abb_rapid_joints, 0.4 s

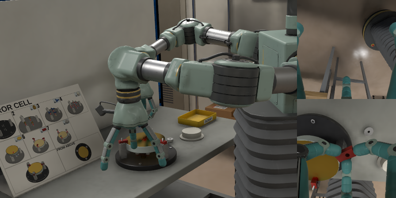R joints 105 49 -117 97 -108 87 -5, 510 -309 115, 0 1 -100, -91 -40 0, 21, tips 0 -18 132, 18 10 132, -14 8 132. L joints 103 46 -97 90 -118 113 -83, 535 285 213, 0 0 -100, 0 -100 0, 142, tips 0 82 147, 71 -41 147, -71 -41 147. Torso joints 430. Base. Camera 491 1294 647, 0 -96 -27, -100 2 -6
T_ROB_R: MoveAbsJ [104.6,49.5,-116.5,97.2,-107.6,87.3,-4.9], vmax, fine, tool0;
T_ROB_R: g_MoveTo 20.8;
T_ROB_R: Set_thumb [0.0,-18.1,132.2];
T_ROB_R: Set_index [18.3,10.3,131.7];
T_ROB_R: Set_middle [-13.9,8.3,132.2];
T_ROB_L: MoveAbsJ [103.5,45.6,-97.2,90.3,-117.7,112.8,-82.7], vmax, fine, tool0;
T_ROB_L: g_MoveTo 142.1;
T_ROB_L: Set_thumb [0.0,82.0,146.6];
T_ROB_L: Set_index [71.1,-41.1,146.5];
T_ROB_L: Set_middle [-71.1,-41.0,146.5];
Set_torso [429.8];
Set_base [0.0,0.0,0.0];

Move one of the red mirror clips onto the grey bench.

T_ROB_R: MoveAbsJ [95.1,49.1,-117.6,84.4,-106.3,78.5,-24.9], vmax, fine, tool0;
T_ROB_R: g_MoveTo 5.8;
T_ROB_R: Set_thumb [0.0,-15.1,131.2];
T_ROB_R: Set_index [15.8,8.2,130.7];
T_ROB_R: Set_middle [-10.9,5.3,130.2];
T_ROB_L: MoveAbsJ [103.5,45.7,-97.1,90.3,-117.7,112.8,-82.7], vmax, fine, tool0;
Set_base [-0.2,-0.1,0.0];
